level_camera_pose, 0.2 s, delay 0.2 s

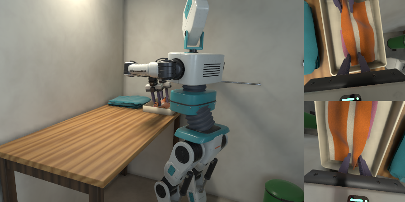R 131 448 1913, 17 99 3, -92 14 37, 30. L 60 431 1727, 22 96 18, 92 -14 -37, 29. Base. Camera 1290, 1 23 97, 100 -4 0
R533612728517599503408514537030 L515608682522596518592486463029 B500500500

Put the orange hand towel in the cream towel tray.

R530612729517599503408514537056 L513607683522596519592486463056
